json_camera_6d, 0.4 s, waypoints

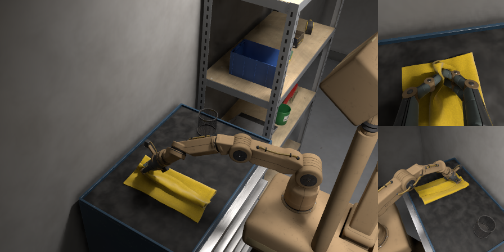R -166 162 1566, -58 35 74, 57 -47 67, 2, tips 0 -7 120, 10 8 122, -10 9 122. Camera 1176, 4 -76 -65
{"arm": {"position": [-0.166, 0.162, 1.566], "rotation": [-0.581, -0.810, -0.074, 0.571, -0.471, 0.673], "gripper": 0.002, "thumb": [0.000, -0.007, 0.120], "index": [0.010, 0.008, 0.122], "middle": [-0.010, 0.009, 0.122]}}

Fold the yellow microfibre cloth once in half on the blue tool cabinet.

{"arm": {"position": [-0.167, 0.161, 1.565], "rotation": [-0.581, -0.811, -0.074, 0.571, -0.471, 0.673], "gripper": 0.025, "thumb": [0.000, -0.021, 0.123], "index": [0.010, 0.020, 0.124], "middle": [-0.010, 0.024, 0.124]}}
